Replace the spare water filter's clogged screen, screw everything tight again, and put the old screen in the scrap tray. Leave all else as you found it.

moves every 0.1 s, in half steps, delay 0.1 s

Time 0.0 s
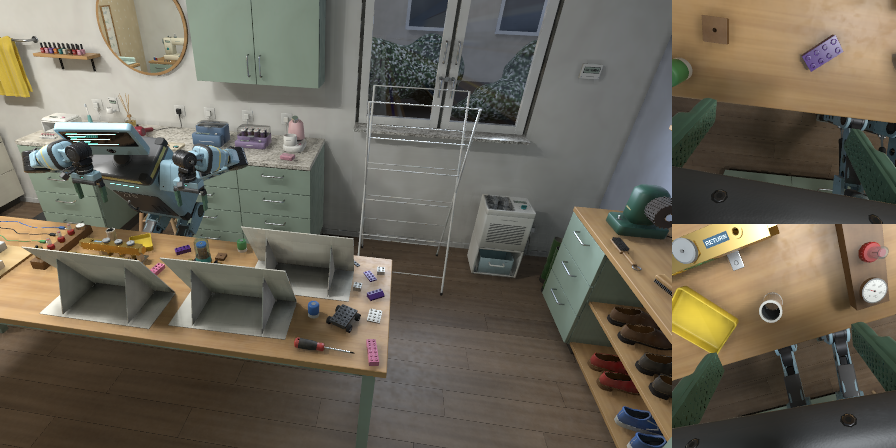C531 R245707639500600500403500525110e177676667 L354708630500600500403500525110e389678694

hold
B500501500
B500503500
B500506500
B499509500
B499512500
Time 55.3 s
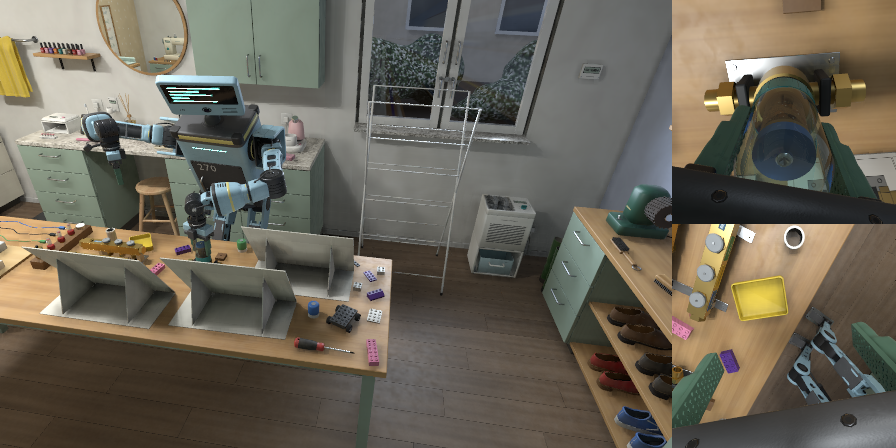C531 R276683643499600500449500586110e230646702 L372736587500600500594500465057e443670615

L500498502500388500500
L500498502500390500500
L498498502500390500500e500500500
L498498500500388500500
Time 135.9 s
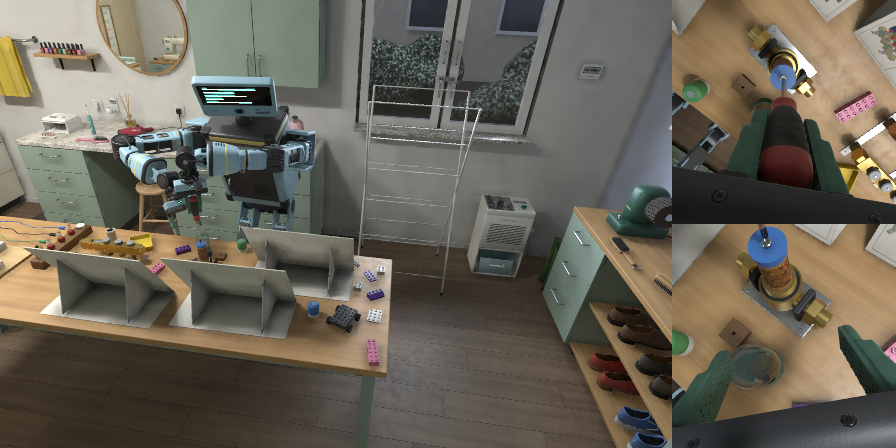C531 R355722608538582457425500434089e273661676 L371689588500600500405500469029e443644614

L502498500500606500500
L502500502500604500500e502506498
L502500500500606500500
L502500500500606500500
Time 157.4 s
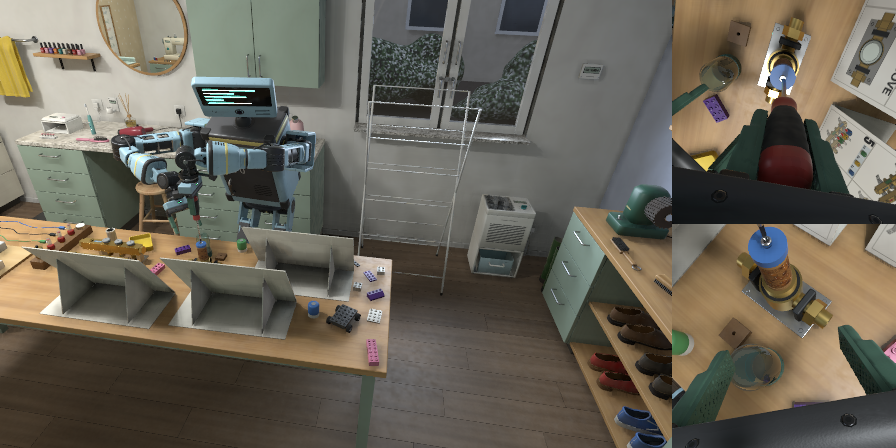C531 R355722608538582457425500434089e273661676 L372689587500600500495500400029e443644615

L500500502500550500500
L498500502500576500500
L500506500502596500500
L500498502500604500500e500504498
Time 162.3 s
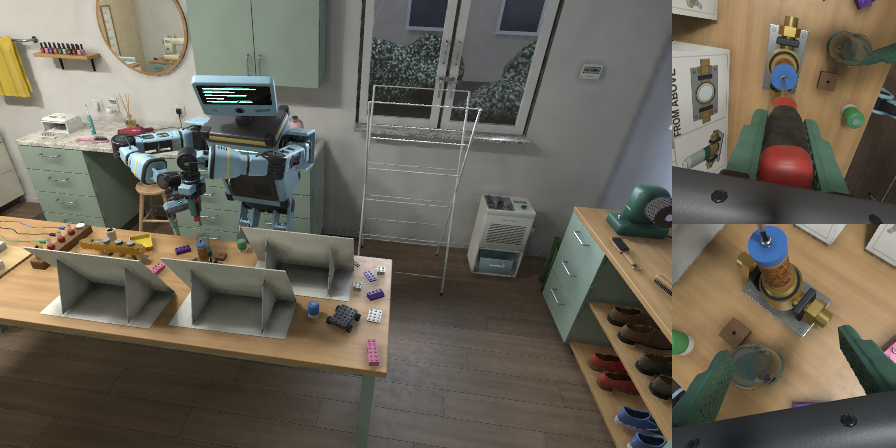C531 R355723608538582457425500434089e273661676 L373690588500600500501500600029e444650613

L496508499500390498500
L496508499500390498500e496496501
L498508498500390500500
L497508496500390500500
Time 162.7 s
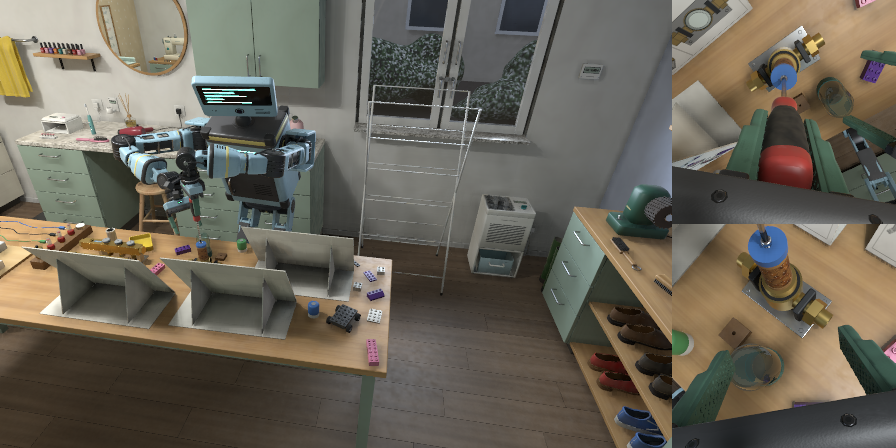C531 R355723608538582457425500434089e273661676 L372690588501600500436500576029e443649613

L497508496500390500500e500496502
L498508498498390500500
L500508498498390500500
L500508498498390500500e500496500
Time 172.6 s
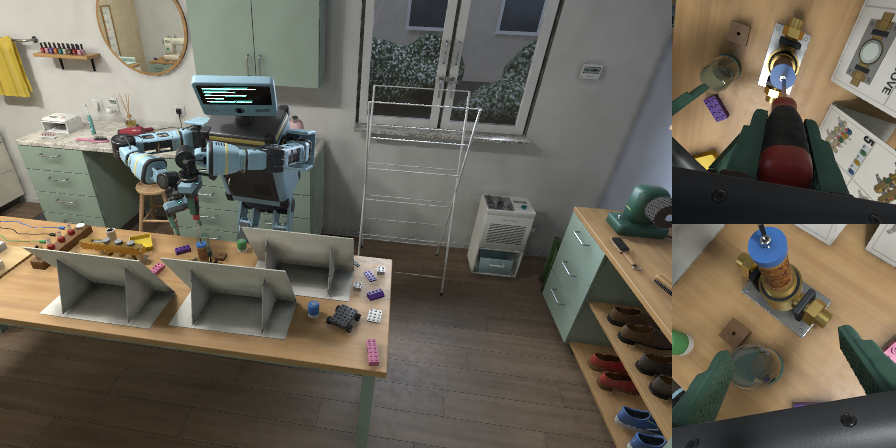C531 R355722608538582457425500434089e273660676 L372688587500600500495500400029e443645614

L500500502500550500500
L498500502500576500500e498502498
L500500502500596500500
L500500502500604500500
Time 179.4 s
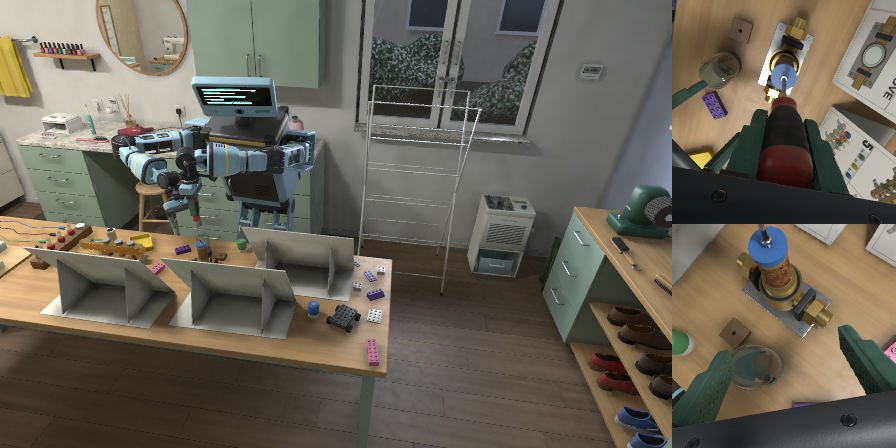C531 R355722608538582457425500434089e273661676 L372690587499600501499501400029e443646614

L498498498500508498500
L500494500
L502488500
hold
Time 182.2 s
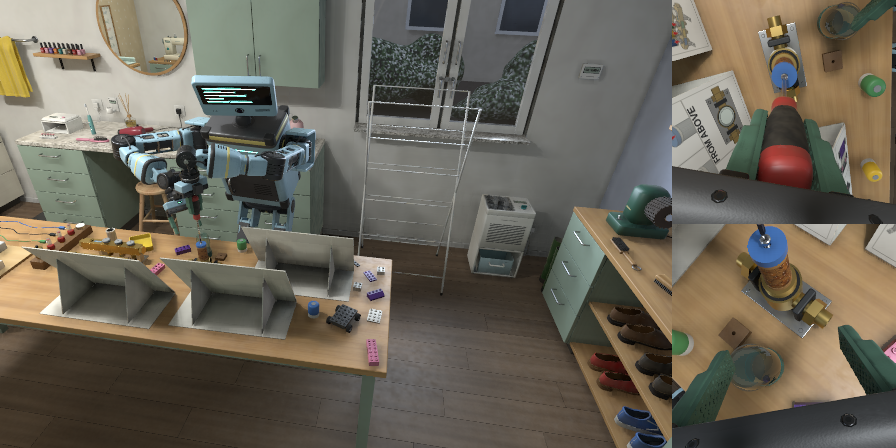C531 R355723608538582457425500434089e273661676 L372688587500600500565500576029e443651613

L500498498500608500500
L500500500500604500500
L498500498500586500500
L500500498500564500500e500496500
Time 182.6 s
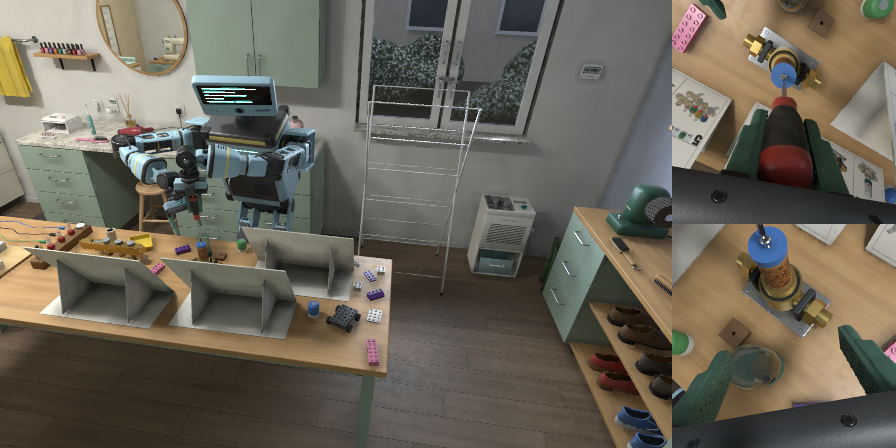C531 R355722608538582457425500434089e273660676 L372688587500600500600500503029e442651613

L500500500500534500500
L500500500500512500500
hold
hold
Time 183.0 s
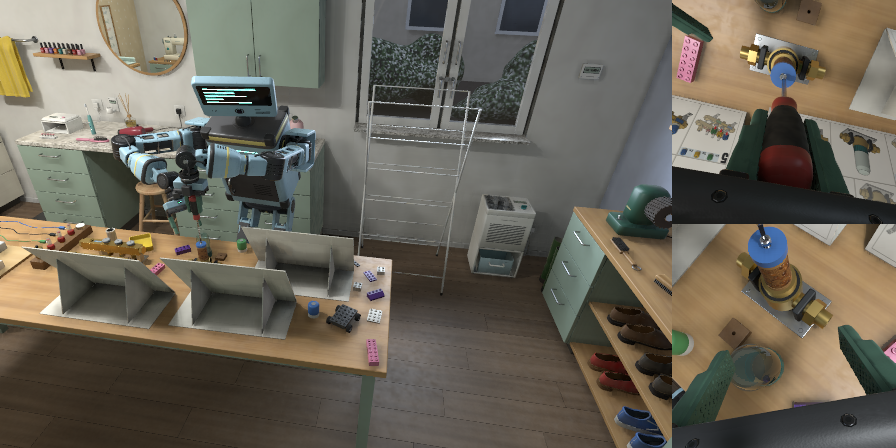C531 R355722608538582457425500434089e273661676 L372688587500600500599500487029e442651613

L500502500
L500506500
L502508500
L500508500
L500506500
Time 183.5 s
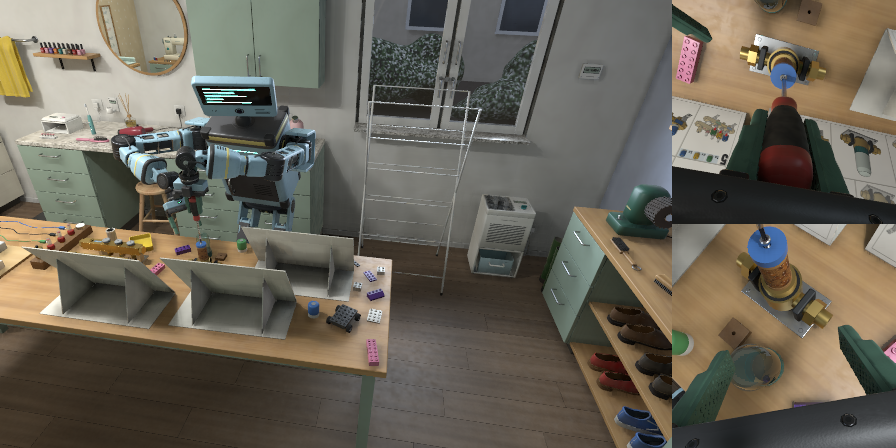C531 R355722608538582457425500434089e273661676 L372689587500600500599500487029e443651613

L502506500500498500500
L502504500500482500500
L502504500500458500500
L500504500500428498500
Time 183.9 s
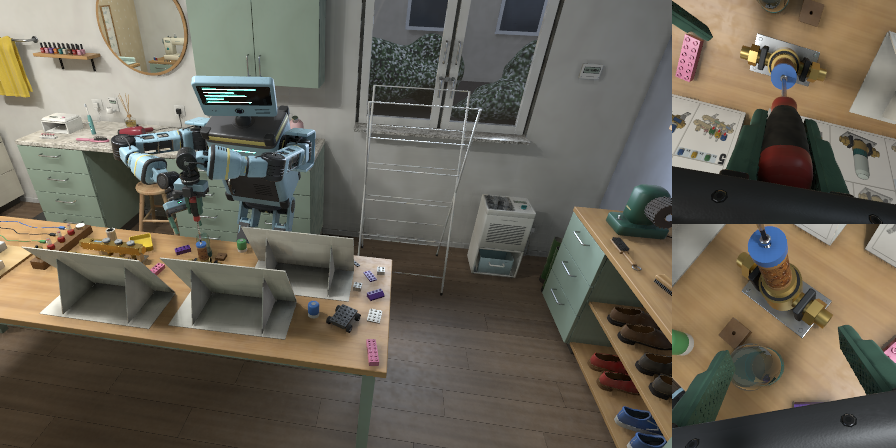C531 R355722608538582457425500434089e273661676 L372690587499600500600501493029e443652613

L500504500500404498500e500496500
L498504500500392498500
L502504502500390500500
L502506502500390500500e506498499
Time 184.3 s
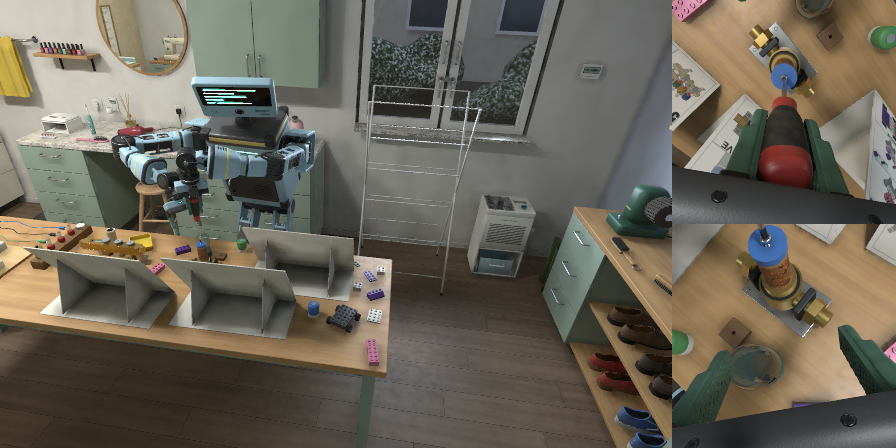C531 R355723608538582457425500434089e273661676 L372690587500600500585500553029e443651613

L500506502500390500500
L500506502500390500500
L500506502500390500500
L498506502500392500500e500496502
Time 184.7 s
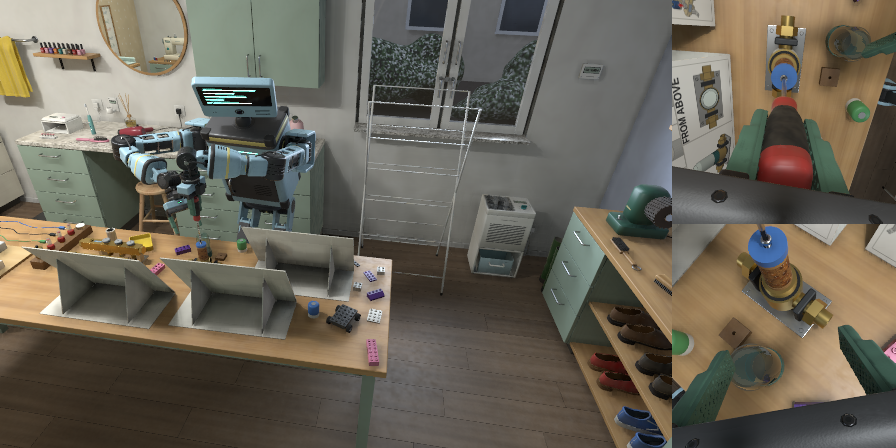C531 R355722608538582457425500434089e273661676 L372690588500600500510500599029e444651613

L498506500500390500500
L498506500500388500500
L498506500500390500500e500498500
L498506500500390500500
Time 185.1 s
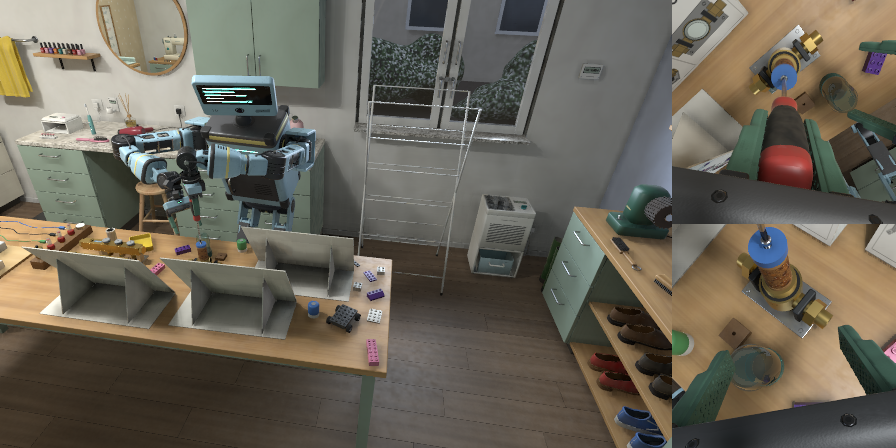C531 R355723608538582457425500434089e273661676 L372690588500600500435500576029e444650613

L498506498500390500500
L497506496500390500500e498496500
L497506496500390500500
L499506496500392500500
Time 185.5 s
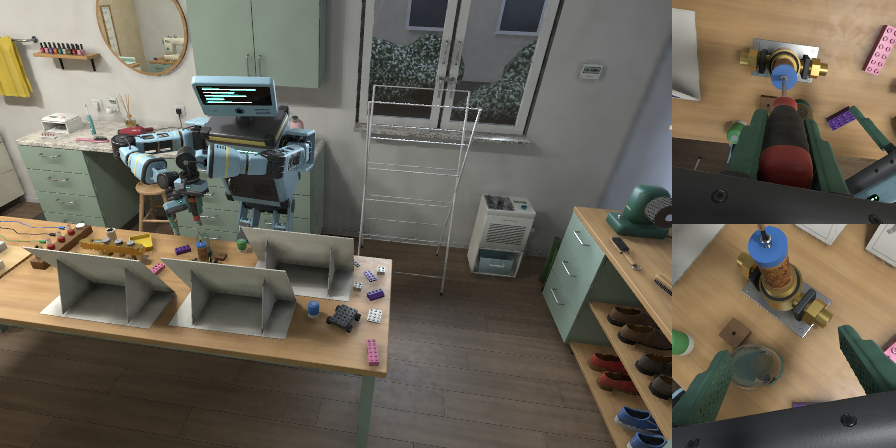C531 R355723608538582457425500434089e273661676 L372690588500600501400500505029e443649613

L499506494500390500500e500496502
L499506494500392500500
L498506498498390498500
L500506498498392498500e502494500
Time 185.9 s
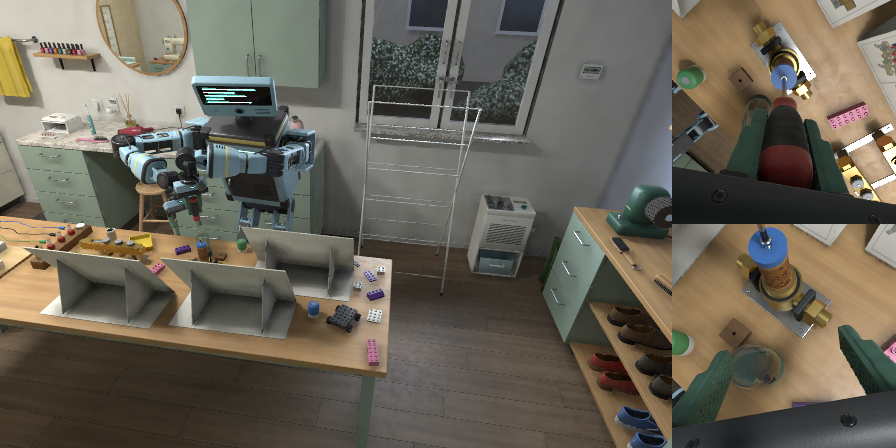C531 R355722608538582457425500434089e273661676 L372690587500600501428501431029e443648614

L499506496498396498500
L503506495500414500500
L502506498498436500500
L502506500498464500500
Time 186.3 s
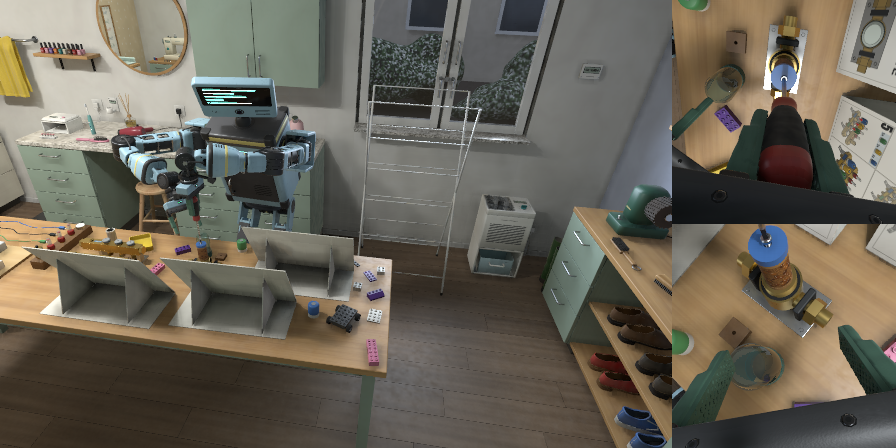C531 R355722608538582457425500434089e273661676 L372690587499600501488501401029e443647614

hold
L499506496500498498500
L499506496
hold
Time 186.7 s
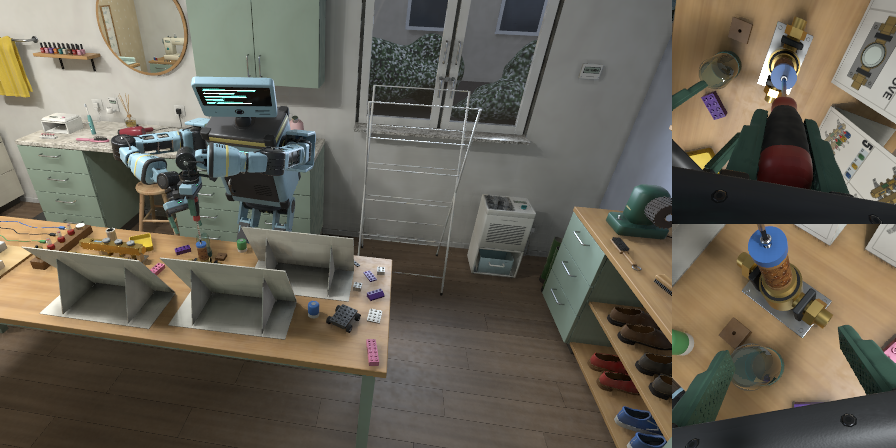C531 R355722608538582457425500434089e273661676 L371690587500600501499501400029e443647614

hold
L502502498500506500500
L502498498500508500500
L502494500498506500500
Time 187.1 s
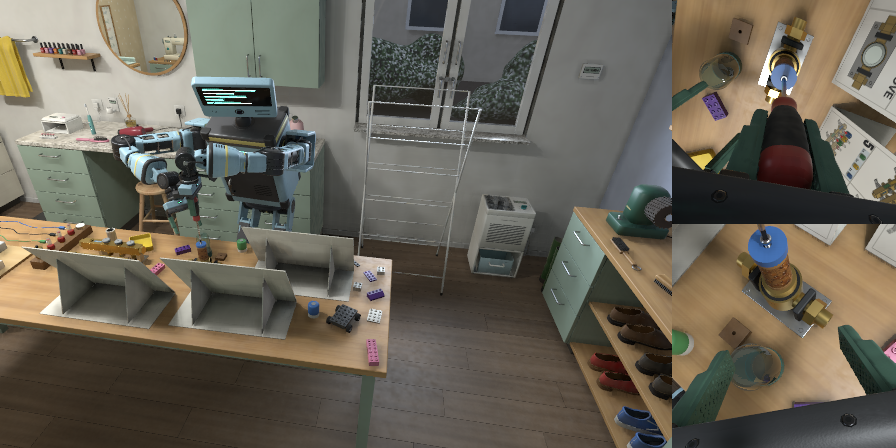C531 R355722608538582457425500434089e273661676 L372690587500600501497501400029e443647614

L502488502
hold
L500496500
hold
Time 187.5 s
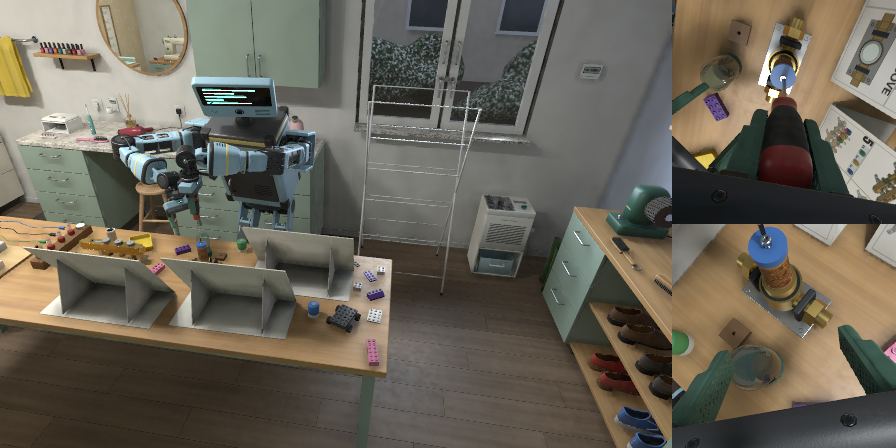C531 R355722608538582457425500434089e273661676 L372688587499600500495500400029e443646614

hold
L507482503
L514466507500502500500e511476504
L521462514500510500500
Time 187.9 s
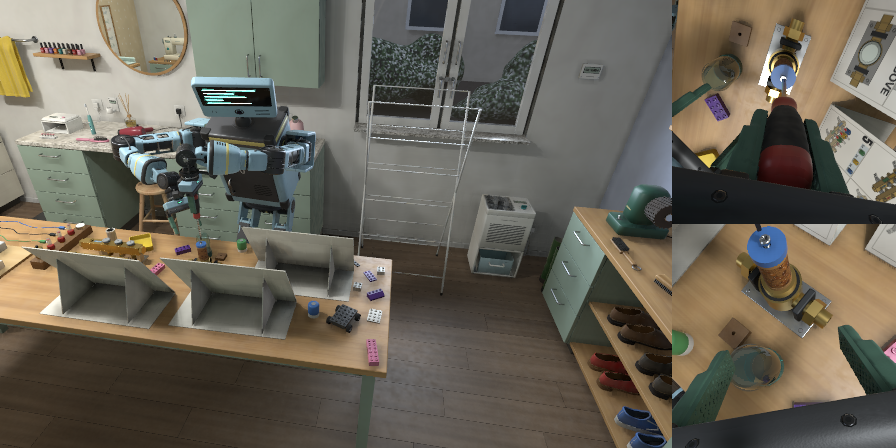C531 R355723608538582457425500434089e273661676 L373686588499600500495500400029e444646614

L528470515502518500500
L532488516502526500500
L532488518500532500500
L533492520500536500500
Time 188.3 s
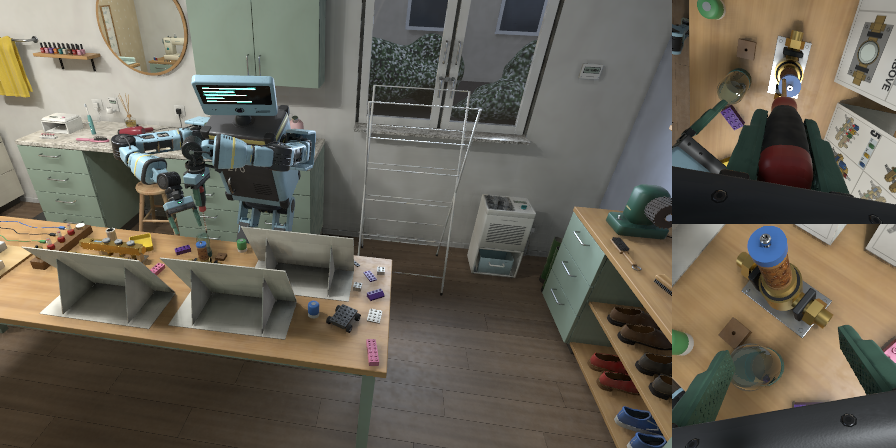C531 R355723608538582457425500434089e273660676 L379680591499600500477500403029e452642613

L535496521500536500500
L531496522500536498500
L530496518502534498500
L533496520502534500500
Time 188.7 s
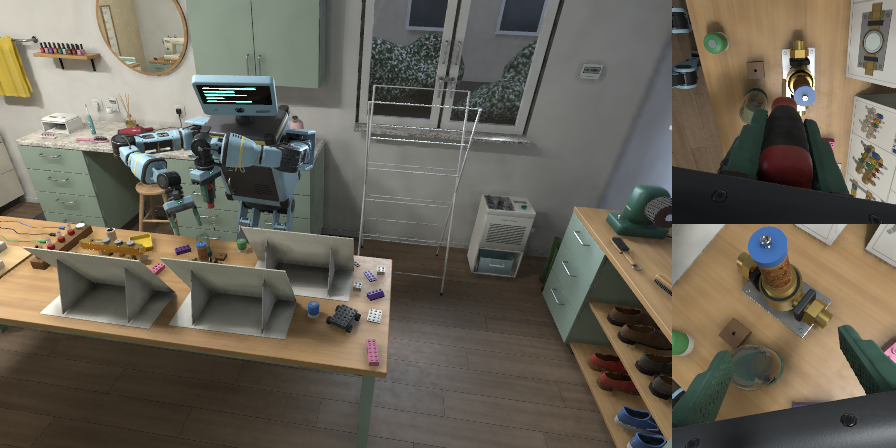C531 R355722608538582457425500434089e273660676 L385679595500600500454500411029e458643612

L533496520502536500500e539496500
L535496521500536500500e537486503
R500500500500500502503 L533494520500536500500e538480506
R503498493505504503500 L531494522500536500500
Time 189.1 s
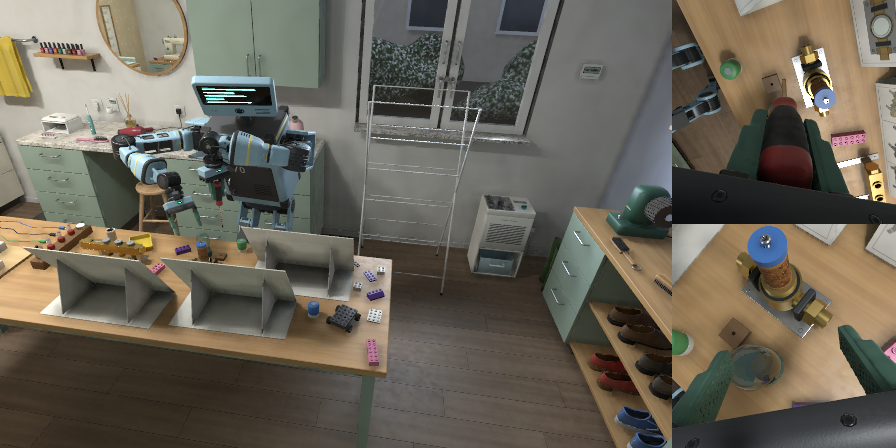C531 R355723608538582457425500434089e273661676 L393679600500600500433500426029e466642612

R509498486509508506494 L531492520500534500500
R514502481516510509500 L535502519502534500500
R518494476519512512496 L534496517502536500500
R521492475521514514500 L532496518502536500500
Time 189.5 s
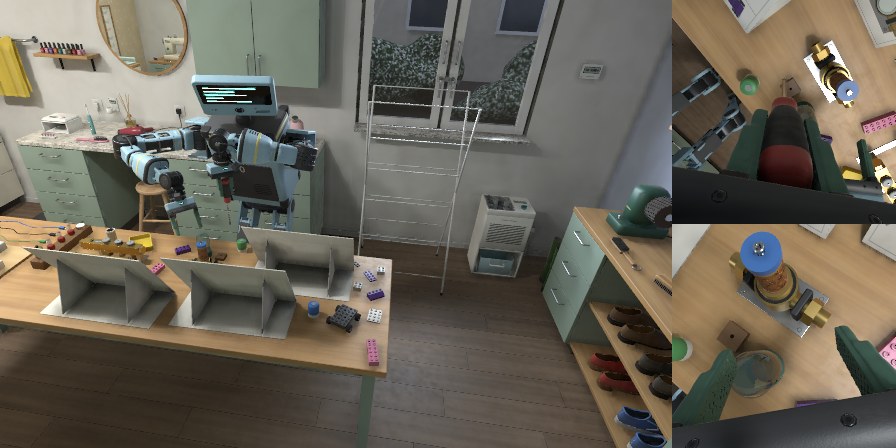C531 R357722604529588464420502439080e279657668 L401678604500600500414500449029e475641613

R523492473523514514496 L531496520500536500500e527498505
R523492471523514514500 L532496518500534500500e533486510
R521490471524516516496 L534494517500534500500e537482513
R521488473522516516500 L532490518500536500500
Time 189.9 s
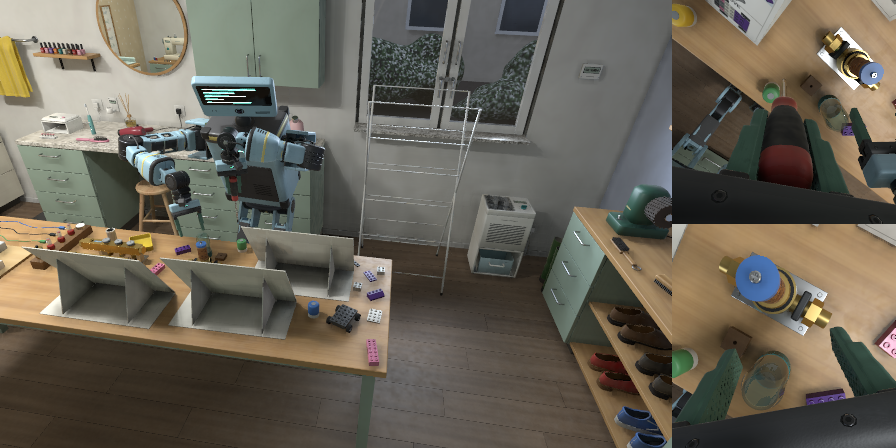C531 R361721599518595475415503448072e289654659 L407677608500600500404500470029e480641614

R523492475521516514496 L531496520500536500500
R523494475523514514500 L528498519500530500500
R523494473523514514496 L522498516500526498500
R521500475519512512500 L516498509502520498500
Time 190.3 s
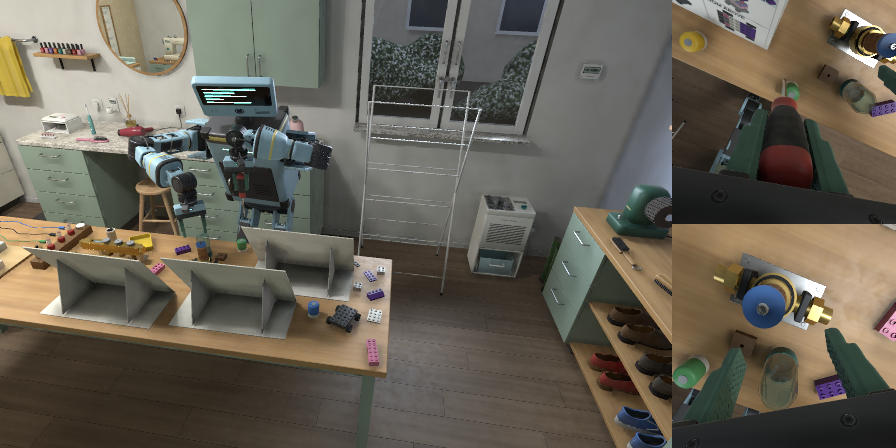C531 R366719593506599491409502458064e304652649 L413676612500600500400500495029e487640616

R520506478514510509496 L511498506502514500500
R518520480
R515532483502502502500 L502500502
R510534490
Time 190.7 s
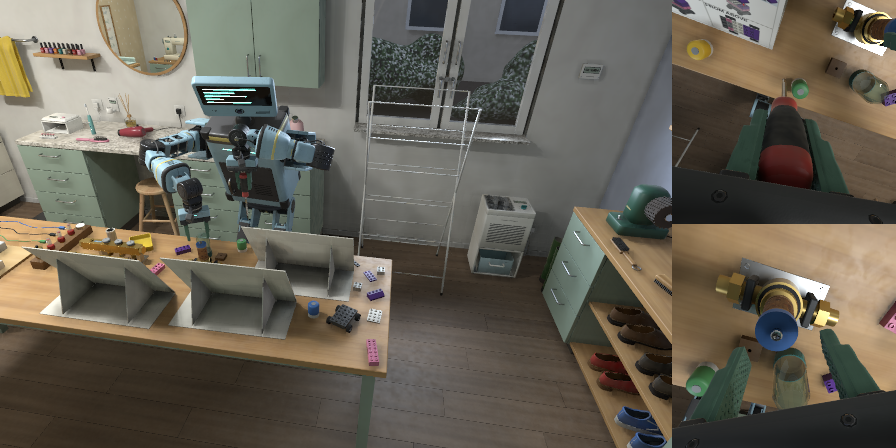C531 R371721588500600500407500464060e317654643 L415676613500600501400500503029e489641616

R505528495
R502522498
R502518500498500500503
hold
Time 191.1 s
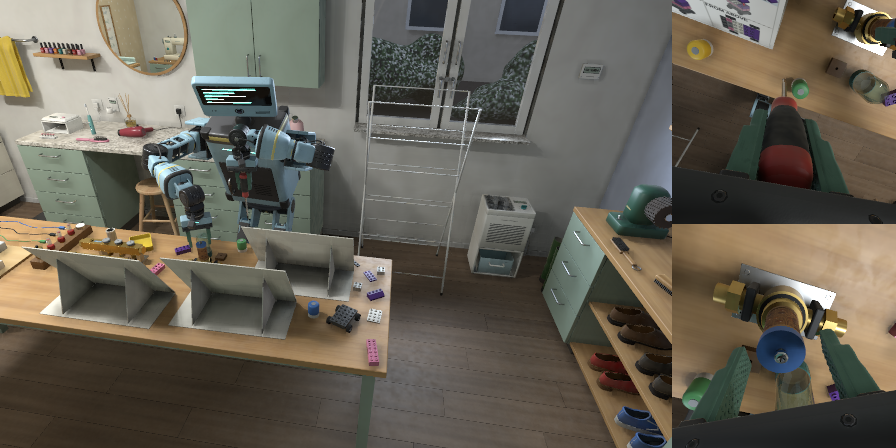C531 R372727587500600500407500464063e319658642 L415676613500600501400500503029e489641616

R500504500500500500495
hold
hold
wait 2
R502500502500500500495
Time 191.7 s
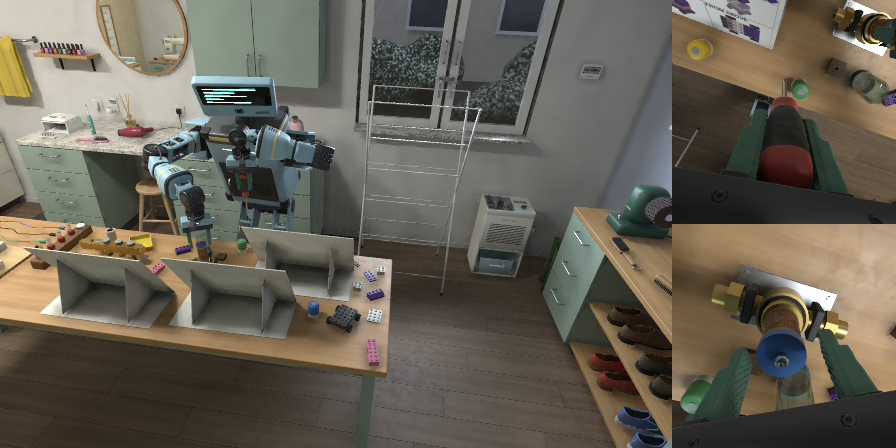C531 R372728587500600500407500464058e319658642 L415676613500600501400500503029e489641616

R503500504
R503498504500500500495
R500498500
R500500500500500500495
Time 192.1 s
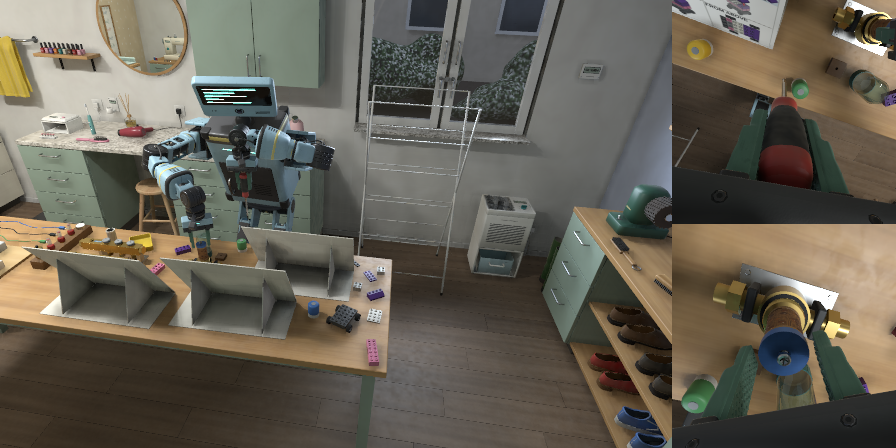C531 R372728588500600500407500464048e319658642 L415676613500600501400500503029e489641616

hold
R500500500500500500495
hold
R500500500500500500495
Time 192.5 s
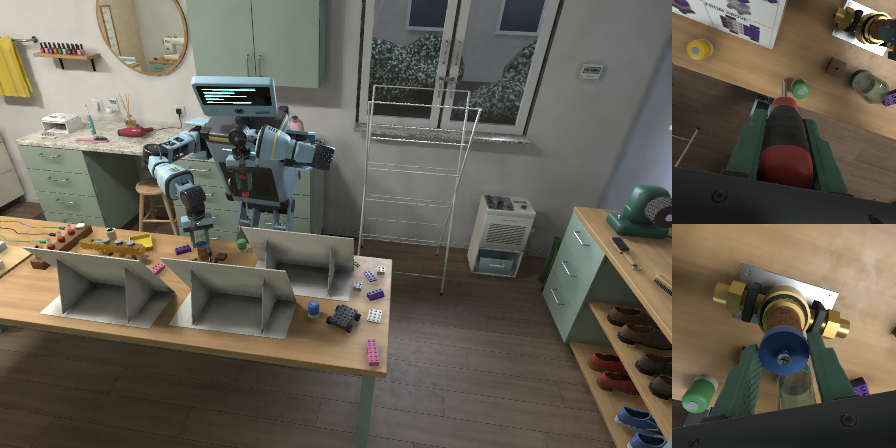C531 R372728588500600500407500464039e319658642 L415676613500600501400500503029e489641616

hold
hold
R500500500500500500505
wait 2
R500498500
R500494500
R500492500
R500490500
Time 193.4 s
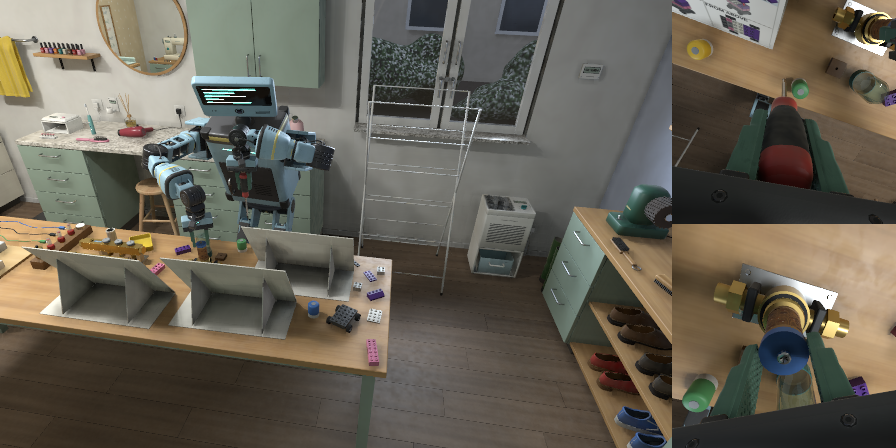C531 R372727588500600500407500464039e319658642 L415676613500600501400500503029e489641616

R500488500
R500488500
hold
R500498502
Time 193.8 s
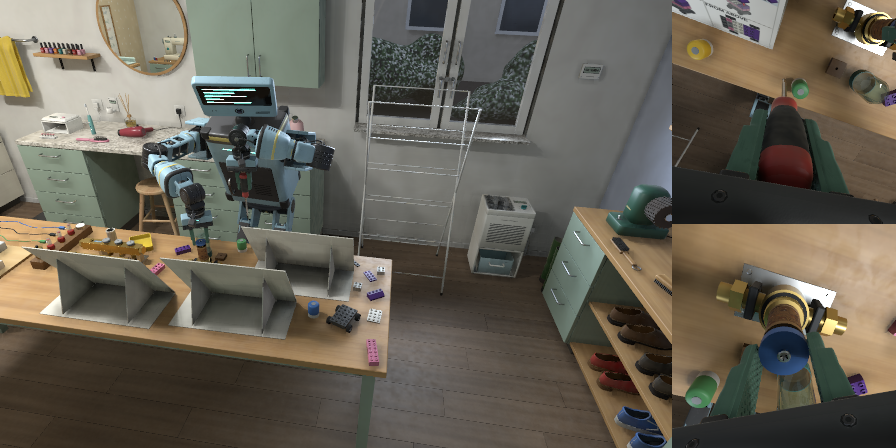C531 R372725587500600500407500464039e319657642 L415676613500600501400500503029e489641616

hold
hold
R498486498
R496474501
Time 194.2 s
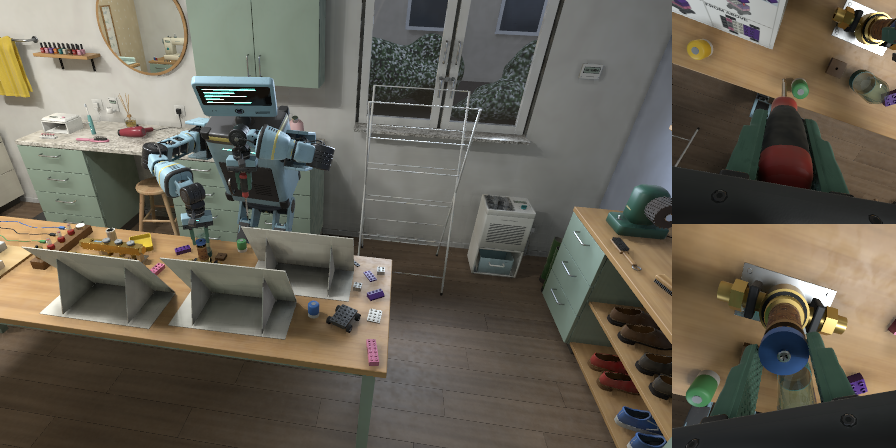C531 R372725588500600500407500464039e319656642 L415676613500600501400500503029e489641616

R491470504500504500500
R479476508500508500500e481478508
R462486512500516500500
R451500518500522500500
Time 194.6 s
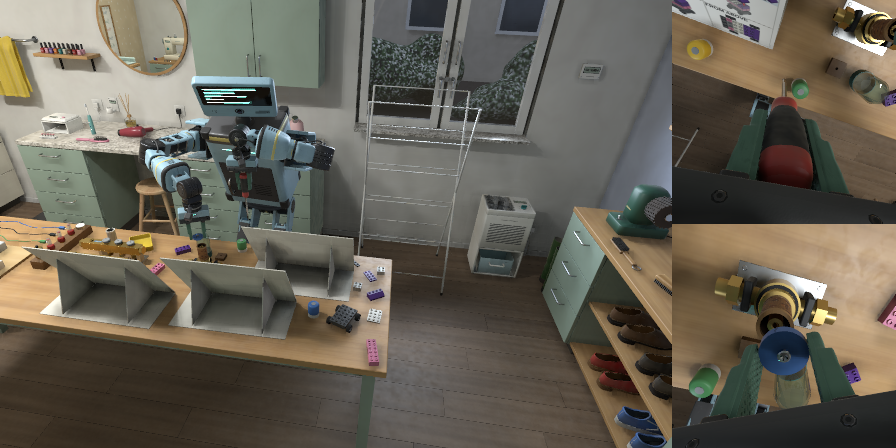C531 R368719589500600500405499470039e315652644 L415676613500600501400500503029e489641616

R445510521500526500500
R448516523502526500500
R451524522502524500500
R453532520500522500500
